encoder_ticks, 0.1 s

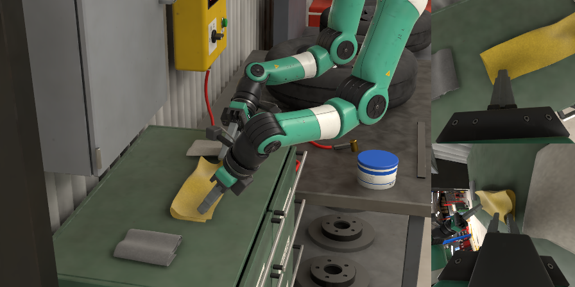R joints -19 5 80 -130 51 -156, 366 77 973, 37 75 -55, -24 -49 -84, 18. L joints 29 16 79 -148 80 -67, 422 284 963, 46 -35 -82, -60 -80 0, 0. Torso joints 462. Base. Camera 463 1582 1693, -5 -91 -41, -100 6 -2
1834,2105,2961,570,2624,276,18,2372,2229,2946,365,2960,1289,0,462,0,0,2048

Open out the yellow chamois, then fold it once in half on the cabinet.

1833,2104,2966,568,2626,280,18,2370,2228,2942,362,2956,1290,0,462,0,0,2048
